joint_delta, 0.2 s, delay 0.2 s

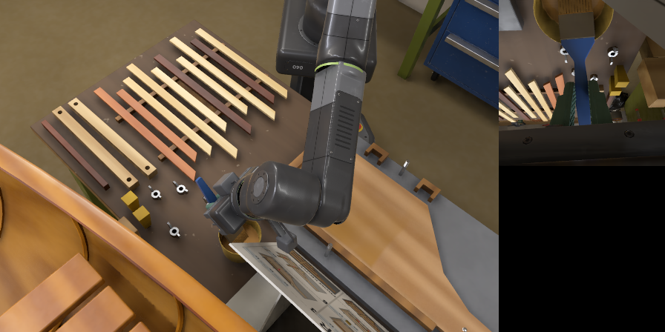R joints 2 61 48 -29 90 -56, 682 -189 124, -29 -47 -83, 86 -52 0, 15. Torso joints 447. Base. Camera 1040 -97 846, -52 -6 -85, -14 99 2

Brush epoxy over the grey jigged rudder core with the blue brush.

R503478484499532479485 B500500500
